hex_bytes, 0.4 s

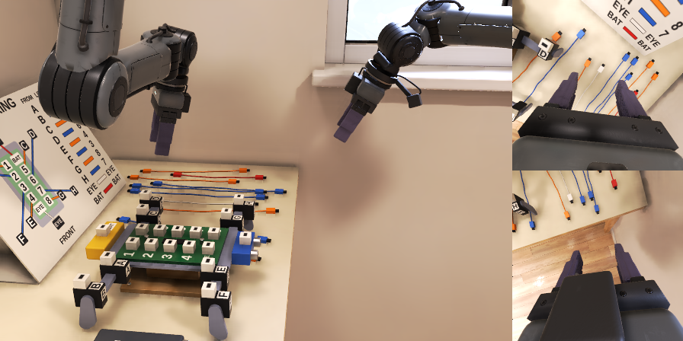R 188 326 1018, -43 88 18, 25 -7 97, 58. L -206 354 1006, -23 97 -2, -31 -5 95, 65. Base. Camera 504, 0 38 92, 100 0 0

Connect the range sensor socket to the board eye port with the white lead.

80C7808A984E8347CE7CB7DA86087A78C900A4B58C800800800
